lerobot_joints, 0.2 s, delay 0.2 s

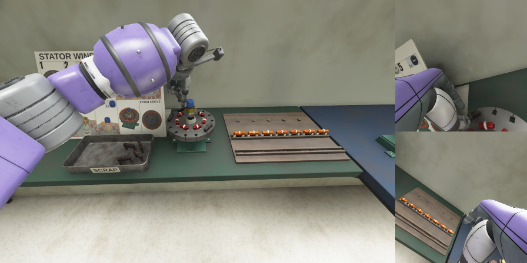R joints 28 91 57 106 95 -103 18, 391 -431 315, 0 0 -100, 100 0 0, 72, tips 15 -12 123, 15 106 124, 6 43 74, -10 40 66. L joints 122 12 -75 74 46 -98 78, 663 33 126, 0 0 -100, -90 -43 0, 6, tips 15 -32 124, 15 -62 126, 6 -43 75, -10 -40 66. Torso joints 306. Base. Head -3 41. Camera 202 -4 385, 75 -3 -66, -4 -100 0
{"right_j1.pos": 27.7, "right_j2.pos": 91.4, "right_j3.pos": 57.1, "right_j4.pos": 106.2, "right_j5.pos": 94.8, "right_j6.pos": -102.8, "right_j7.pos": 17.8, "right_grip.pos": 75, "right_thumb_x.pos": 15.1, "right_thumb_y.pos": -12.3, "right_thumb_z.pos": 123.0, "right_index_x.pos": 15.4, "right_index_y.pos": 105.5, "right_index_z.pos": 123.8, "right_middle_x.pos": 6.0, "right_middle_y.pos": 43.4, "right_middle_z.pos": 74.0, "right_ring_x.pos": -10.1, "right_ring_y.pos": 39.9, "right_ring_z.pos": 66.2, "left_j1.pos": 121.9, "left_j2.pos": 12.4, "left_j3.pos": -74.6, "left_j4.pos": 73.7, "left_j5.pos": 46.3, "left_j6.pos": -98.1, "left_j7.pos": 78.2, "left_grip.pos": 6, "left_thumb_x.pos": 14.7, "left_thumb_y.pos": -31.5, "left_thumb_z.pos": 124.3, "left_index_x.pos": 15.4, "left_index_y.pos": -61.6, "left_index_z.pos": 125.6, "left_middle_x.pos": 6.4, "left_middle_y.pos": -43.4, "left_middle_z.pos": 74.8, "left_ring_x.pos": -10.0, "left_ring_y.pos": -40.3, "left_ring_z.pos": 65.7, "t1.pos": 305.7, "forward.pos": 0.0, "left.pos": 0.0, "turn_left.pos": 0.0, "pan.pos": -2.5, "tilt.pos": 41.0}

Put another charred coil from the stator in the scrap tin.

{"right_j1.pos": 27.7, "right_j2.pos": 91.4, "right_j3.pos": 57.1, "right_j4.pos": 106.2, "right_j5.pos": 94.8, "right_j6.pos": -102.8, "right_j7.pos": 17.8, "right_grip.pos": 75, "right_thumb_x.pos": 14.9, "right_thumb_y.pos": -11.9, "right_thumb_z.pos": 123.1, "right_index_x.pos": 15.6, "right_index_y.pos": 105.6, "right_index_z.pos": 124.2, "right_middle_x.pos": 6.0, "right_middle_y.pos": 43.4, "right_middle_z.pos": 73.9, "right_ring_x.pos": -10.1, "right_ring_y.pos": 39.9, "right_ring_z.pos": 66.1, "left_j1.pos": 120.7, "left_j2.pos": 11.6, "left_j3.pos": -75.1, "left_j4.pos": 72.6, "left_j5.pos": 45.3, "left_j6.pos": -96.9, "left_j7.pos": 78.5, "left_grip.pos": 6, "left_thumb_x.pos": 14.7, "left_thumb_y.pos": -31.4, "left_thumb_z.pos": 124.3, "left_index_x.pos": 14.7, "left_index_y.pos": -62.3, "left_index_z.pos": 125.4, "left_middle_x.pos": 6.4, "left_middle_y.pos": -43.3, "left_middle_z.pos": 74.8, "left_ring_x.pos": -10.0, "left_ring_y.pos": -40.3, "left_ring_z.pos": 65.8, "t1.pos": 305.7, "forward.pos": 0.1, "left.pos": 0.0, "turn_left.pos": 0.0, "pan.pos": -2.6, "tilt.pos": 41.0}
